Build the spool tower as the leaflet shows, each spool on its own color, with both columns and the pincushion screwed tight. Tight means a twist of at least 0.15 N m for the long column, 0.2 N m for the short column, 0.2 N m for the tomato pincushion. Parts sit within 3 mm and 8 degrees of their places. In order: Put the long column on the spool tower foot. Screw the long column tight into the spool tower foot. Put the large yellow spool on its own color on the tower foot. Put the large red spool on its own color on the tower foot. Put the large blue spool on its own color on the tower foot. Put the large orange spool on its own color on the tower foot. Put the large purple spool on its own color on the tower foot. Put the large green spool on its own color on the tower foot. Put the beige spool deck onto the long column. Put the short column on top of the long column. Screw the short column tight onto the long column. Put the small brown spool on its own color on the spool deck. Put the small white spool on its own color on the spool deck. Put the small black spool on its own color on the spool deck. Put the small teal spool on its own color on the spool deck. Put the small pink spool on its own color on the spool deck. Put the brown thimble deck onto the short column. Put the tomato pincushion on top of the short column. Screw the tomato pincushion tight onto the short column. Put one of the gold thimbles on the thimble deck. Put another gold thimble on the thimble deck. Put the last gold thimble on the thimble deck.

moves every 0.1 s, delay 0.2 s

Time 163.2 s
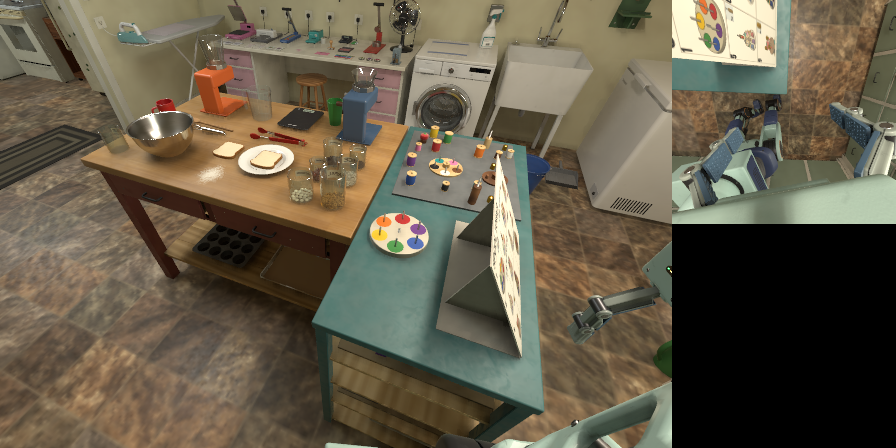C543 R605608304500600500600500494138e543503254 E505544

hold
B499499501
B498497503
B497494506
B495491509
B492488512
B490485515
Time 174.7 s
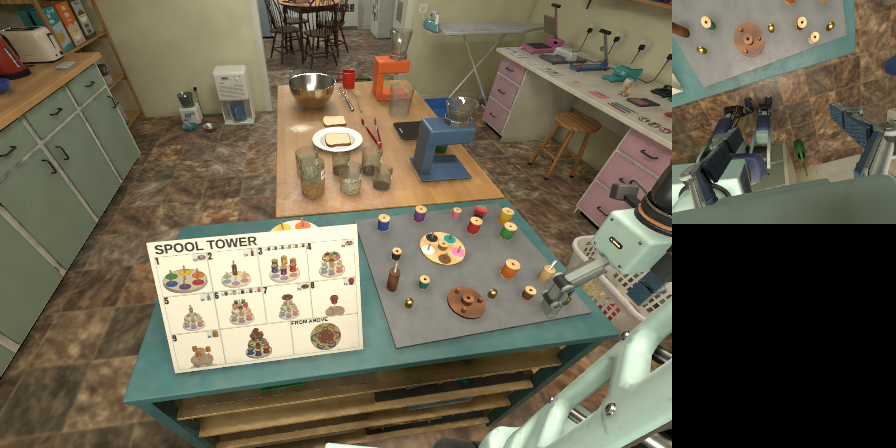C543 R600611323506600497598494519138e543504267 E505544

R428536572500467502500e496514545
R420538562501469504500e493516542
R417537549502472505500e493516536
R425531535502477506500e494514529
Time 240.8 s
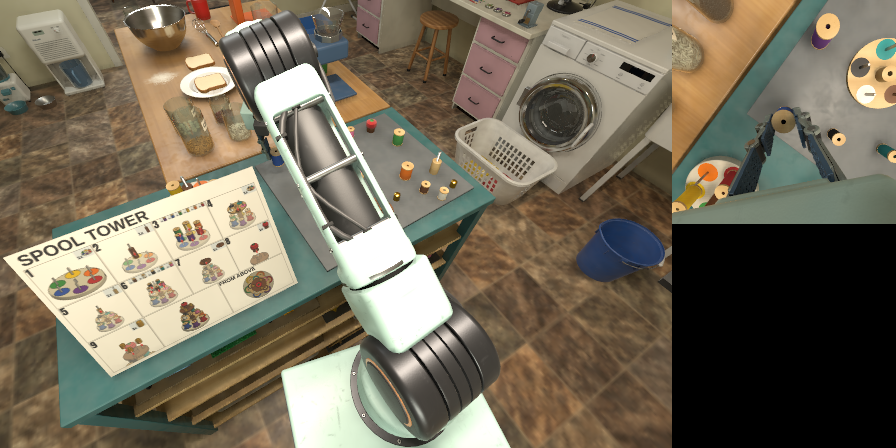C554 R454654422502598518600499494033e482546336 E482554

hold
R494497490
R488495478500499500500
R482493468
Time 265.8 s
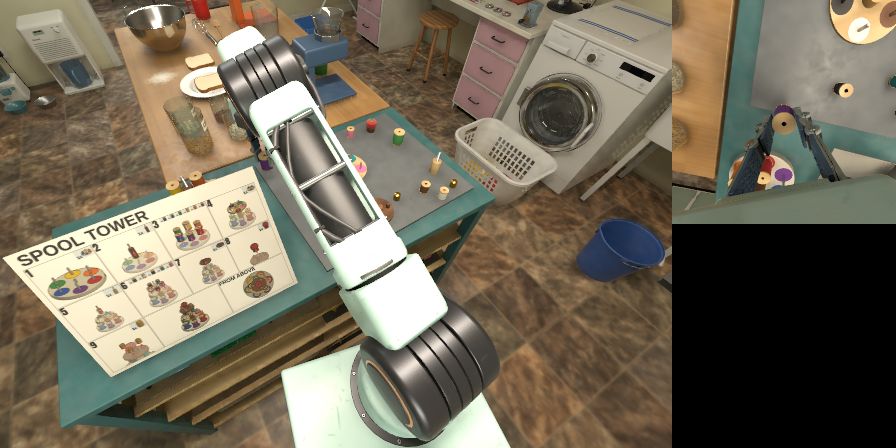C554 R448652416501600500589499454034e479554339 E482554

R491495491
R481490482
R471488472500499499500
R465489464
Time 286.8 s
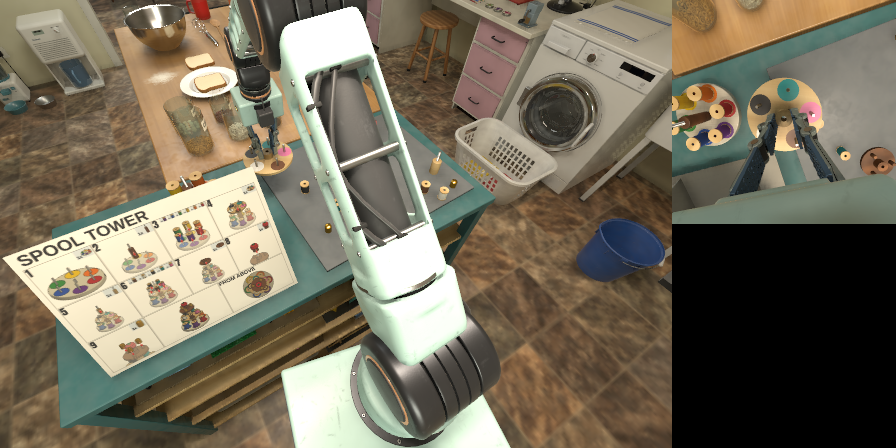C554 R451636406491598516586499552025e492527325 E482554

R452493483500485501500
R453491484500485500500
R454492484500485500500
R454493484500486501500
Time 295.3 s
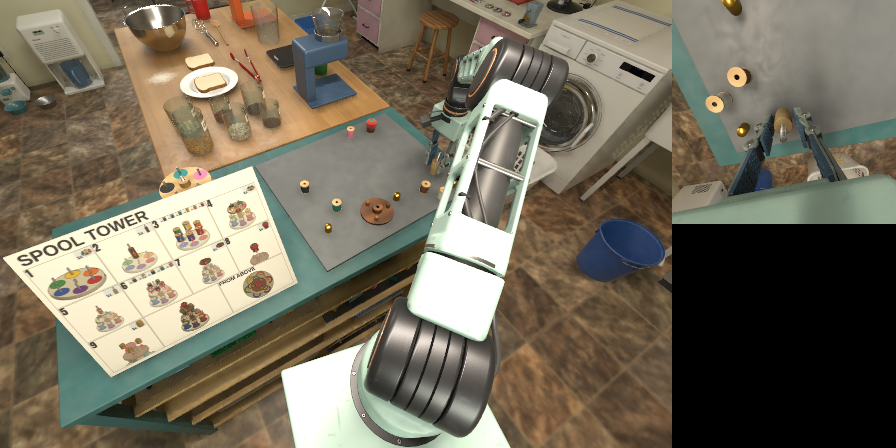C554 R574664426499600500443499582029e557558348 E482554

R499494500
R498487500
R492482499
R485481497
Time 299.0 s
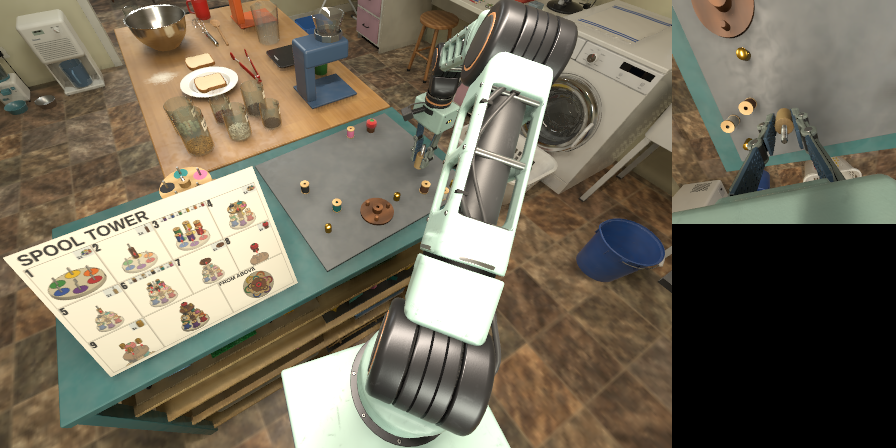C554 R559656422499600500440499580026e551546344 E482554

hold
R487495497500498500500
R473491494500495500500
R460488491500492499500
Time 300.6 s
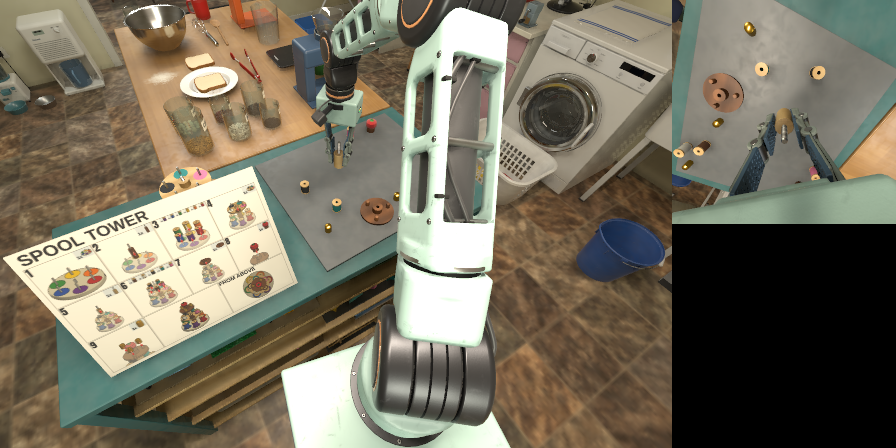C554 R497644409499600499403499526026e528531338 E482554

R450491490500482501500
R450490490500482500500
R449490490500481500500
R449491490500482500500
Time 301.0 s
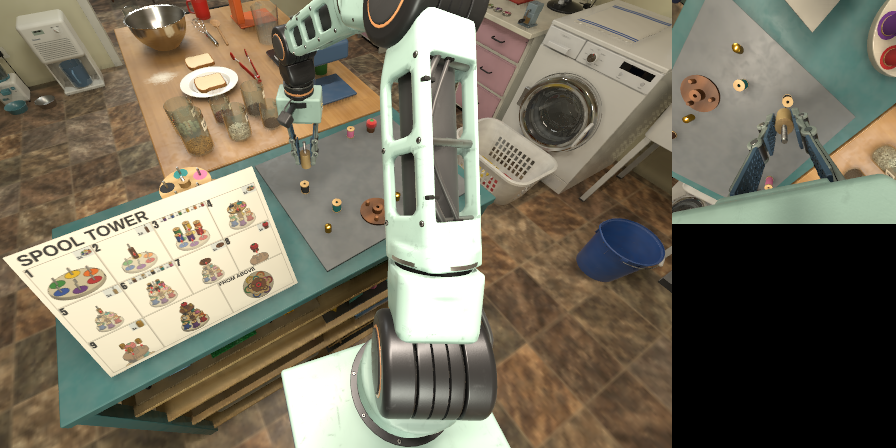C554 R473639403499600499400499495026e517532338 E482554

R449492489500482501500
R447493490500482501500
R448494491500482500500
R447494490500482500500
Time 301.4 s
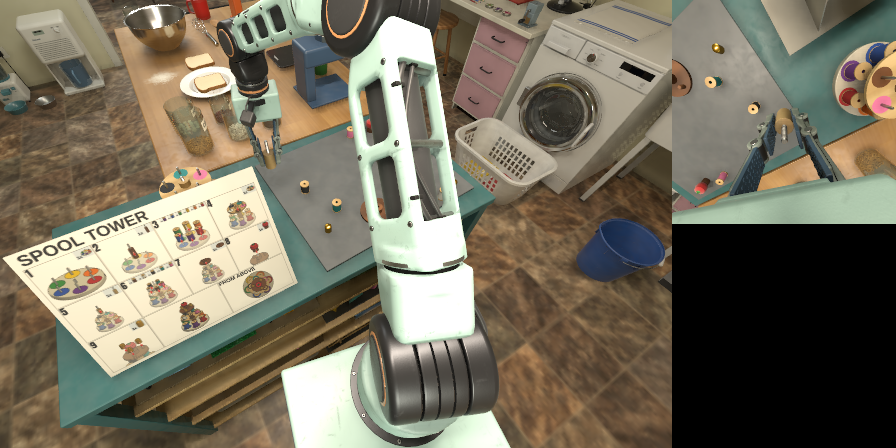C554 R453636399500600499405499470026e509534339 E482554

R449493490501483501500
R450491490501484501500
R450490490500486501500
R449491491500489500500
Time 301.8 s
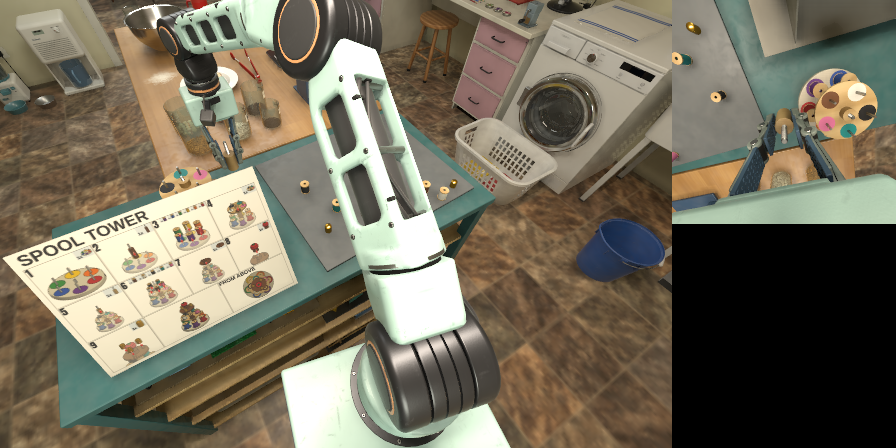C554 R427632393500600499418499443026e492543340 E482554

R451494493501492500500
R459500493501495501500
R470505494
R484508498
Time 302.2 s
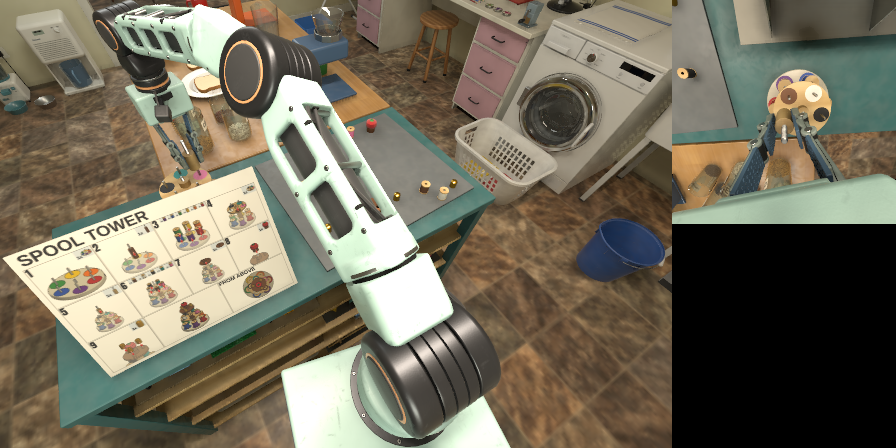C554 R408629390500600499427499431026e478553338 E482554

R494510500500500500500
R500506501
hold
hold
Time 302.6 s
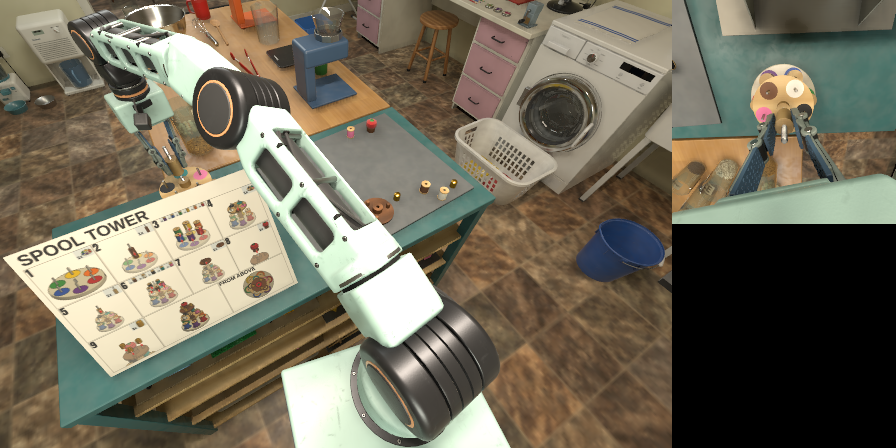C554 R400632388500600499429499430026e470561336 E482554

hold
R500502500
R500505500
R500507500
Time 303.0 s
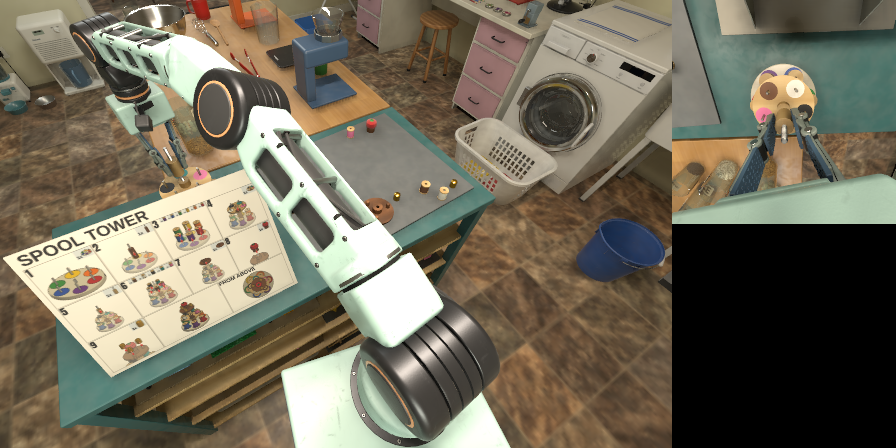C554 R400633388500600499429499430026e471561336 E482554

R501507501
R501507501
R500507500
hold
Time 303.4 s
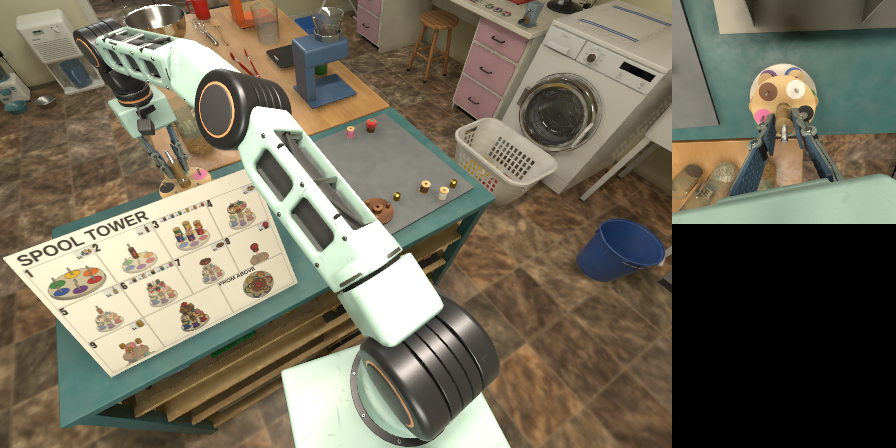C554 R400635388500600499429499430026e471561336 E482554

R501507499500499499500
R501506499
hold
hold
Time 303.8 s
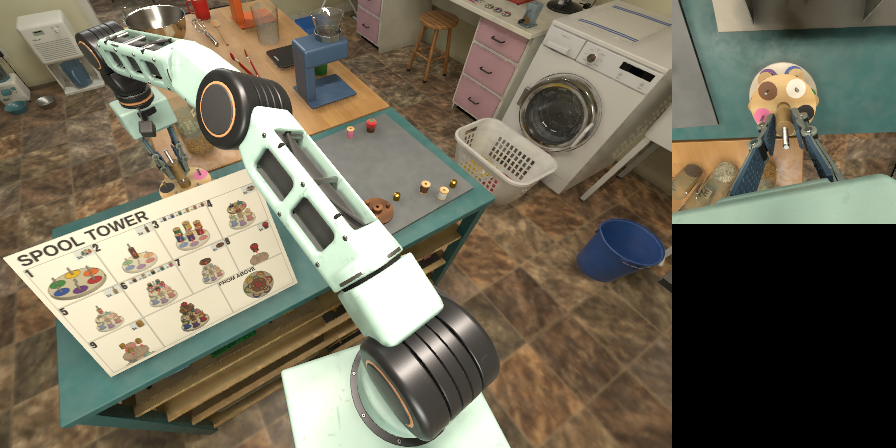C554 R400636388499600500429499430027e471561336 E482554

R501501499
R500493500
R500490500
R499491500
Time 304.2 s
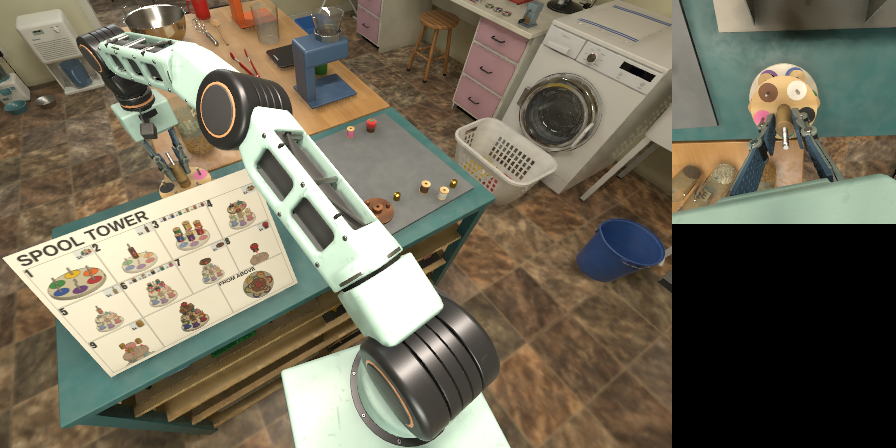C554 R400637388500600499429500430026e471561336 E482554

hold
R500499499
hold
hold
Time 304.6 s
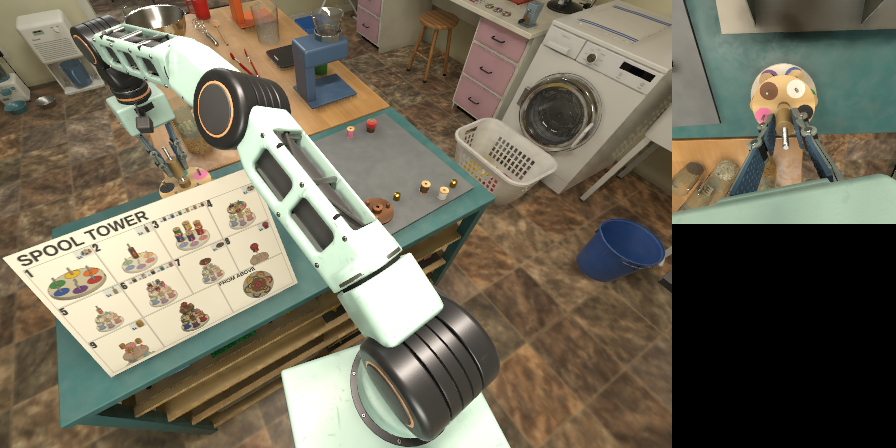C554 R400633388500600499429499430026e470561336 E482554

R501501500504500504500
R502504499507500507500
R503504498
R501507499501500502500
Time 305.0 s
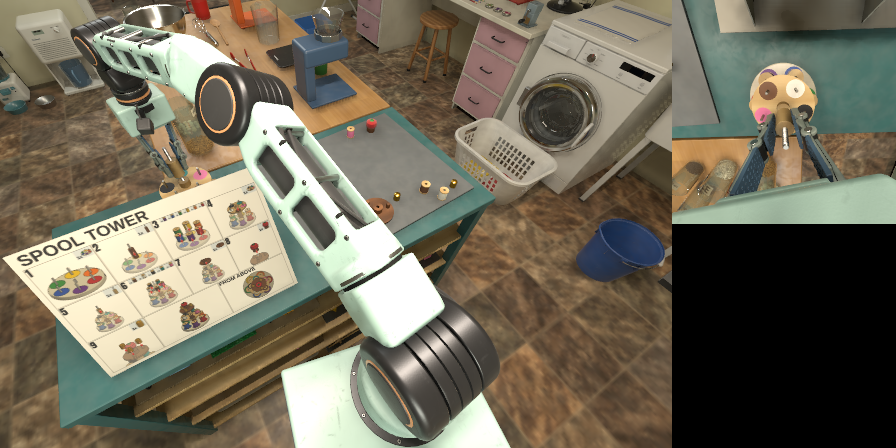C554 R400634388498600502429500430026e474557336 E482554

R499509500
R500508500
hold
R500502500
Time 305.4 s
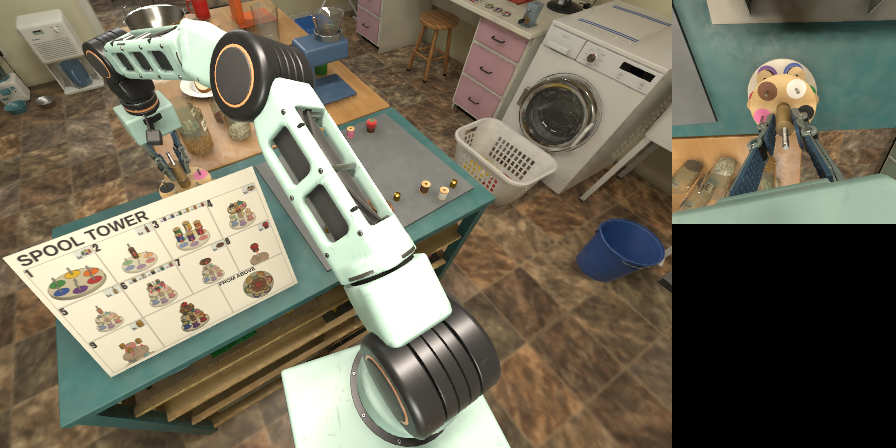C554 R401637387493600506429499430026e479551337 E482554

hold
hold
R500502500500506500500
R500502500500512500500
R500502500500514500500
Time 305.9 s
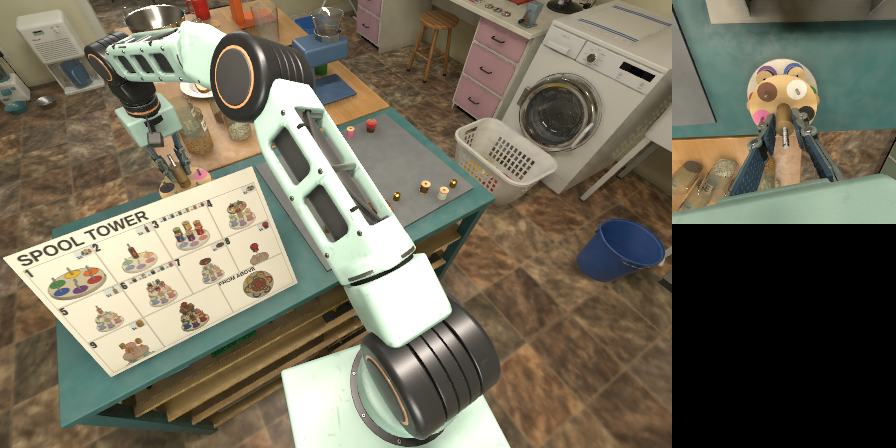C554 R400637387493600506427499432026e478551337 E482554

R500502501500514500500
R500502501500514500500
R500502501500514499500
R500502501500514499500
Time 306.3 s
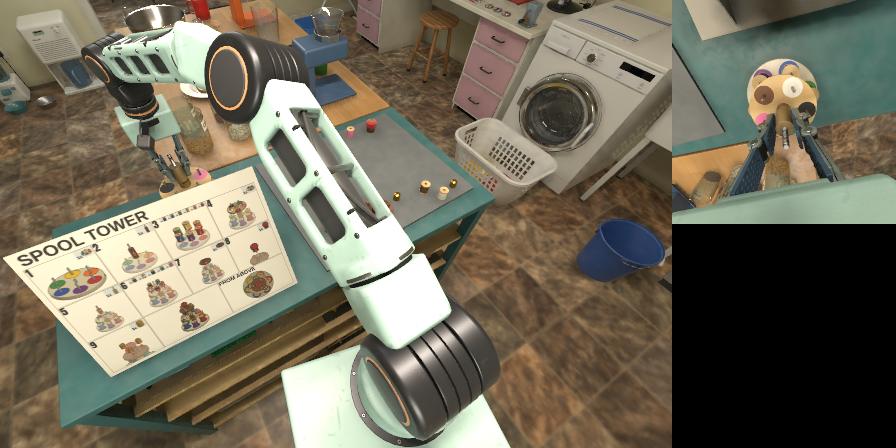C554 R400637387494600507416499446026e477551336 E482554

R500502501500513500514
R500502501500508500509
R500502501500503500500
hold
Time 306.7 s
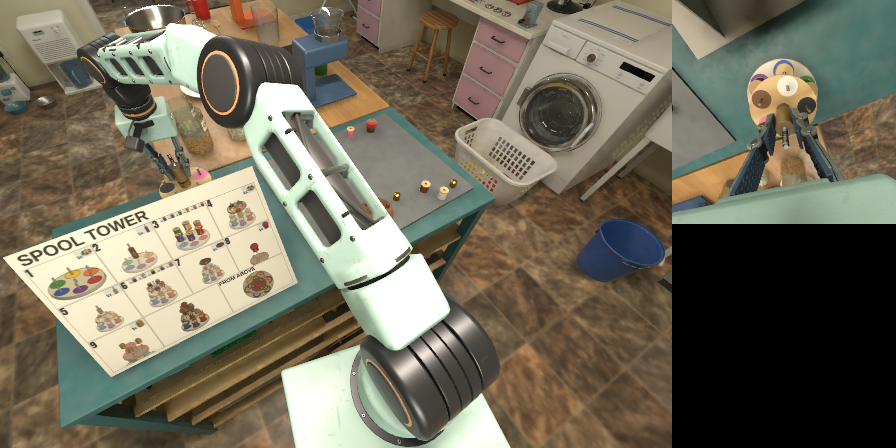C554 R400638388496600508407499464033e475551335 E482554

R500499500499500500500
R499497501495500498500
R498495502492500497500
R498497501494500498500
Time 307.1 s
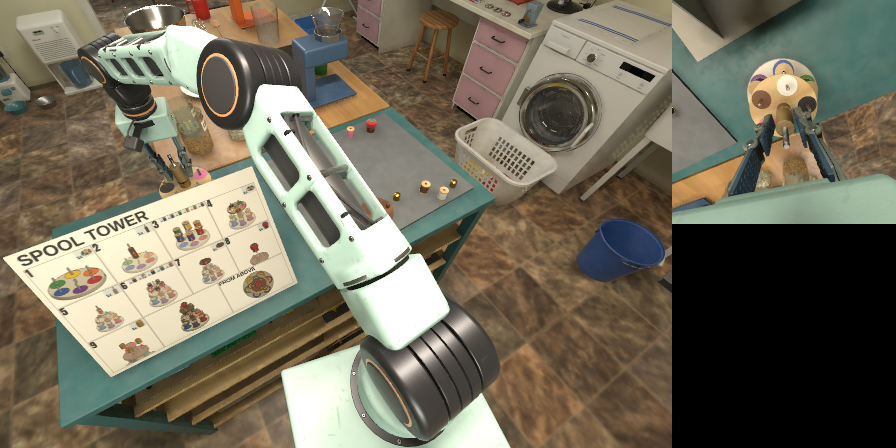C554 R400637388497600505407499465035e473554335 E482554

hold
hold
R500500500500484500500
R500500501500469499500
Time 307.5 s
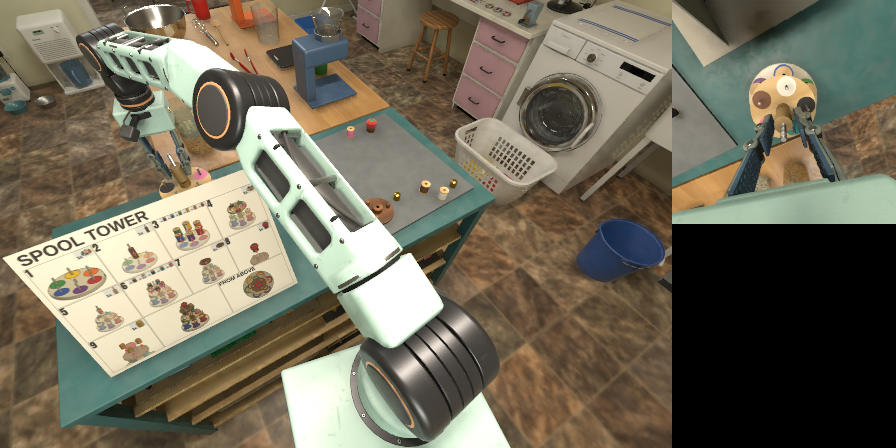C554 R400636388499600500407499465035e470560335 E482554

R500499501500469499500
R499499499500473500479
R501501499500481500500e506503506
R502501500
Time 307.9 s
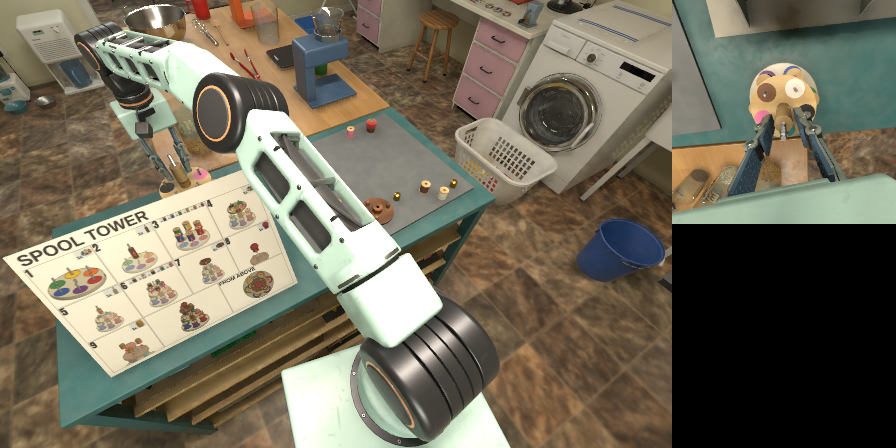C554 R400636388500600499427500431035e470562336 E482554

R501502500
R501503500
R501503500499512500500
R501504499499530500500
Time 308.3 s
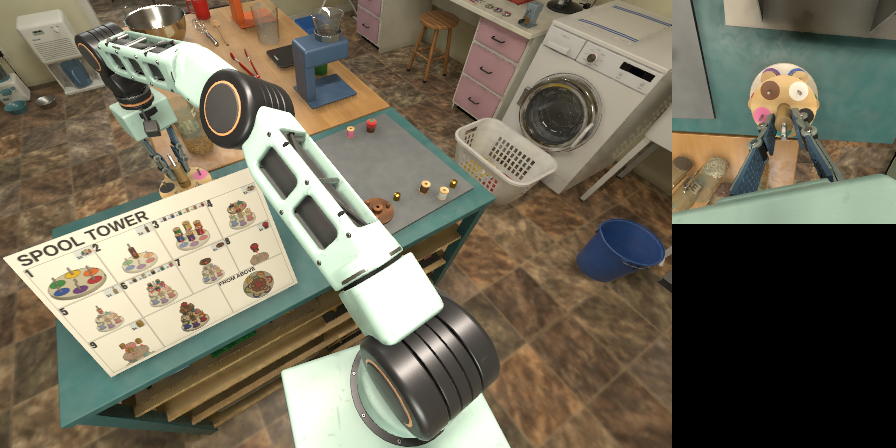C554 R400636388500600500436500423026e471562337 E482554

R501504499500543500500
R501503500500551500500
R501503500499555499500
R501503500499556499500
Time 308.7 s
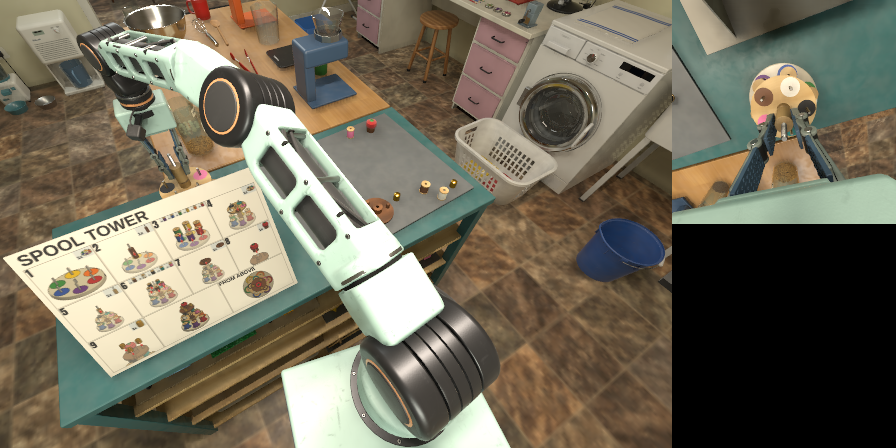C554 R400636388499600500408499461026e472561337 E482554

R501503500500556499500
R501503500500556499500
R500503500500556500500
R500503500500555500500
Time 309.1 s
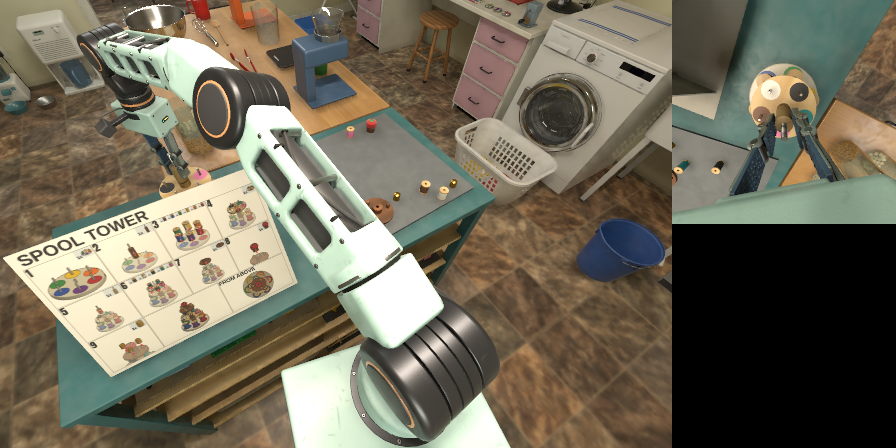C554 R400636388499600500409499542026e471560335 E482554

R500504500500556500500
R500504500499556500500
R500504500499556500500
R500504501500556499500
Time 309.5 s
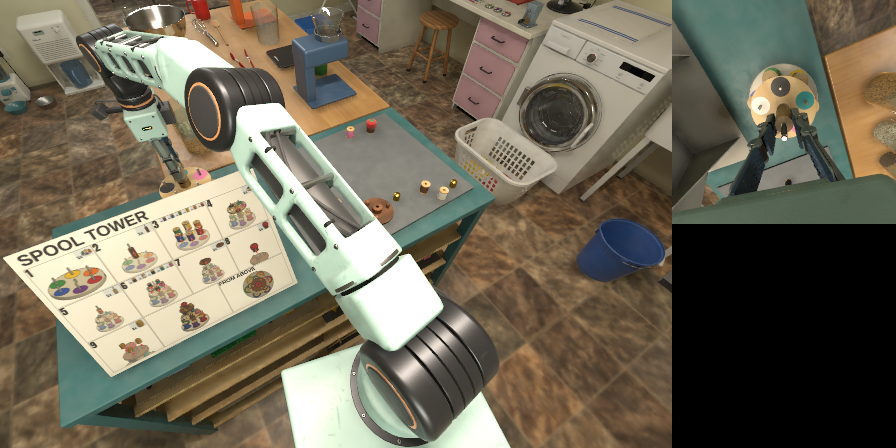C554 R400636388499600501469499595026e469558334 E482554

R500504501500557499500
R500504500500557500500
R500504500500556500500
R500504500500556500500
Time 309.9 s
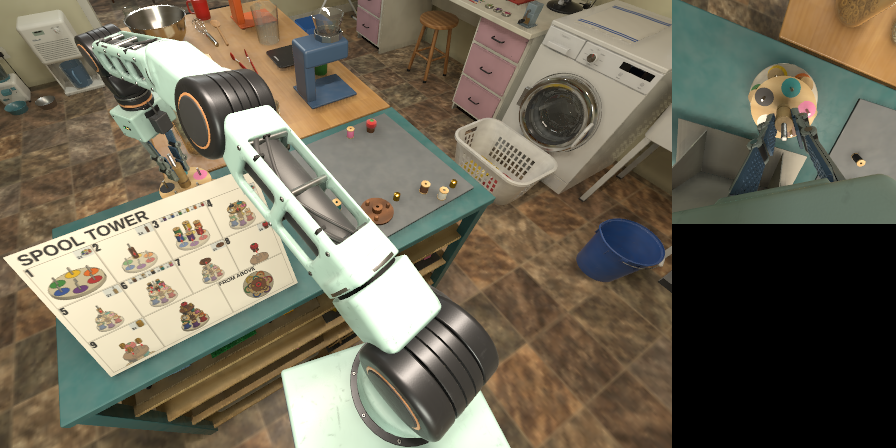C554 R400636388500600501549499587026e467558332 E482554

R500504501500556500500
R500504501500556500500
R500504501500556500500
R500504500500555500500e499502500
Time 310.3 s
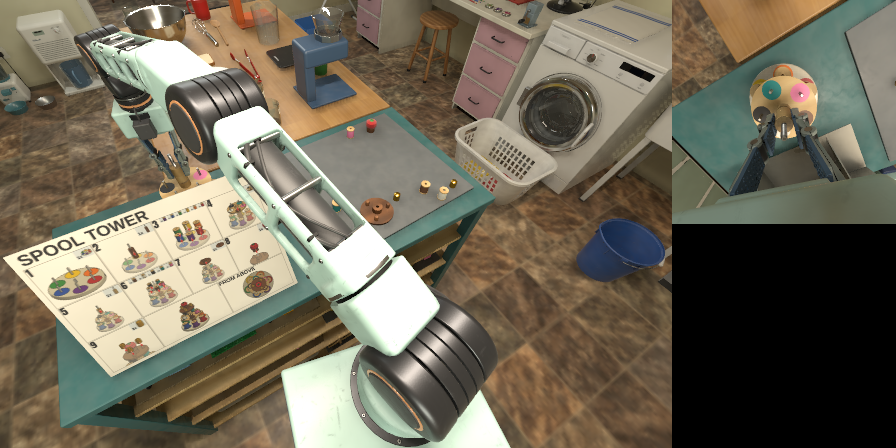C554 R400636388501600501598499521026e465558330 E482554

R500504500500556500500e499502500
R500504501500555500500
R500504501500556500500
R500504501500556500500
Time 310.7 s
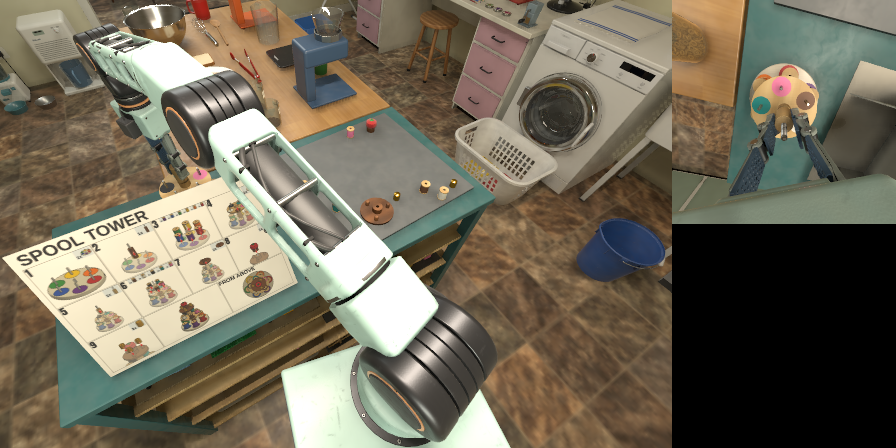C554 R400636388501600500582499443026e464559329 E482554

R500504501500556500500
R501504500500556500500
R501504500500556500500
R501504500500556500500
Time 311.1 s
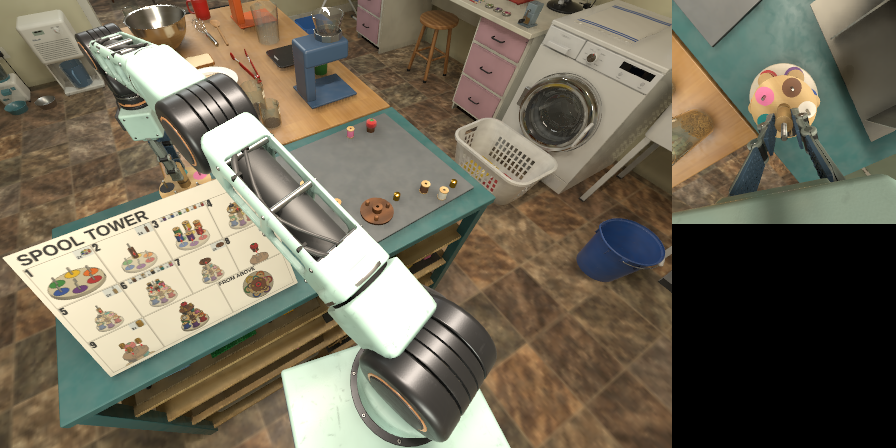C554 R400636388500600499513499401026e463559328 E482554

R500504500500545499500
R500504500500528499500
R501504500500517500500
R502505499499514500500e491502491
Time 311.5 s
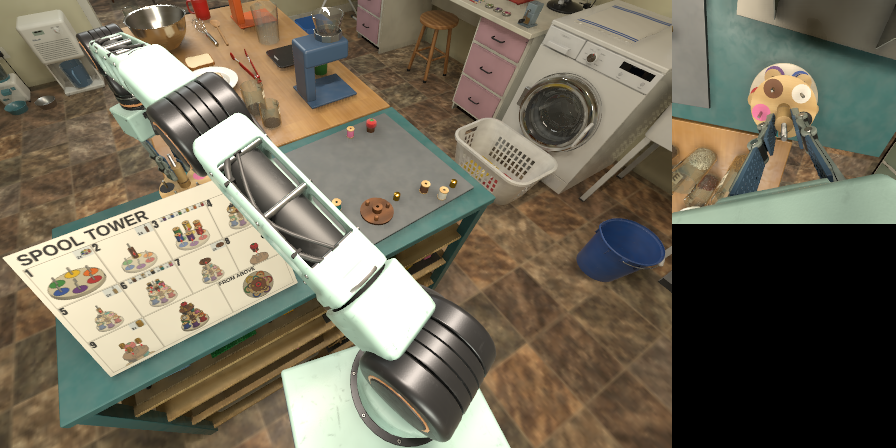C554 R400636388500600499446500416026e461559326 E482554

R502506499499513499500e482510485
R501505499500513498500e479514483
R500504499500509499500e485512487
hold
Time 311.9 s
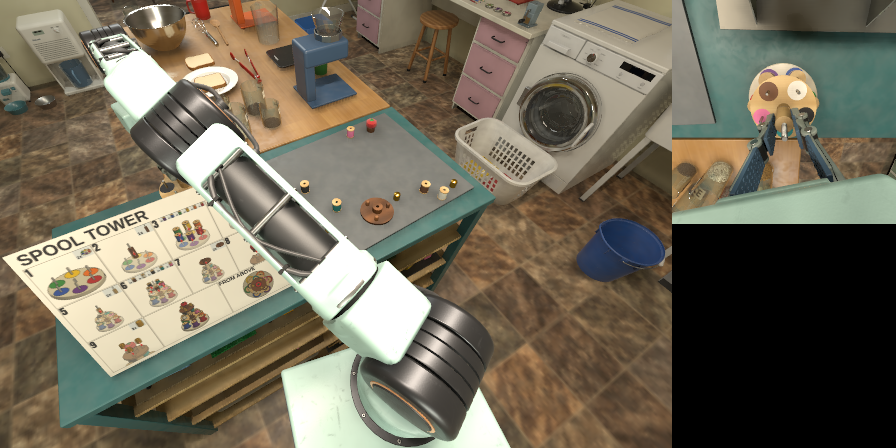C554 R400636388499600499430498428026e458559323 E482554

hold
R500504500500501499500
hold
hold
